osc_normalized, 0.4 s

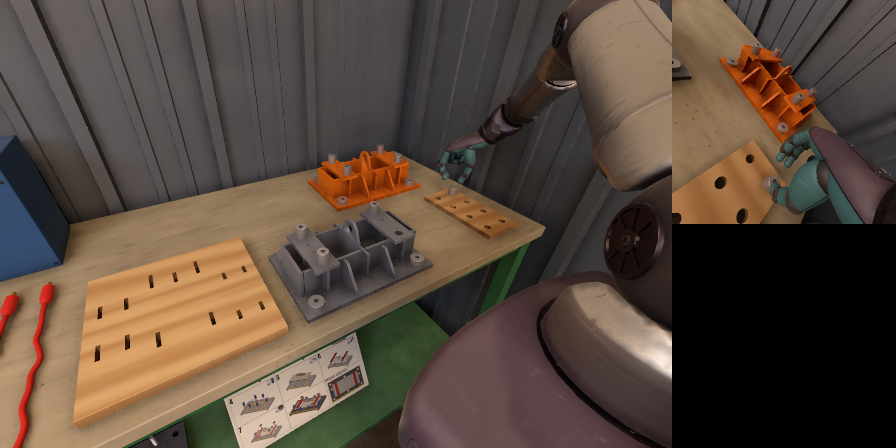R 591 -424 52, 0 1 -100, 93 36 0, 29, tips 15 25 124, 24 69 125, 6 69 125, -10 40 66, -21 39 59. Base. Camera 60 273 434, 71 -42 -56, -50 -87 1

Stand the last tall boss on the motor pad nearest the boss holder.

[0.008, -0.026, -0.005, -0.006, 0.001, -0.006, 0.38, 0.000, 0.000, 0.000, 0.000, 0.000, 0.000, 0.000, 0.000, 0.000, 0.000, 0.000, 0.000, 0.000, 0.000, 0.000, 0.000, 0.000, 0.000]
